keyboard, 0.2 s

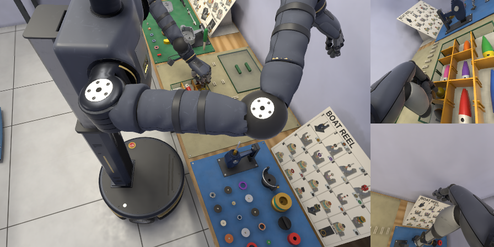R 362 481 556, 0 100 0, 100 0 0, 96, tips 15 -12 123, 21 106 124, 4 106 125, -13 107 122, -28 104 102. L 110 951 811, 22 96 -17, -75 27 60, 0, tips 21 -44 80, 18 -46 124, 6 -43 75, -10 -40 67, -22 -39 60. Base. Camera 1764, 2 85 53, 100 -3 0

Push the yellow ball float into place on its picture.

L> d2 r12 j1
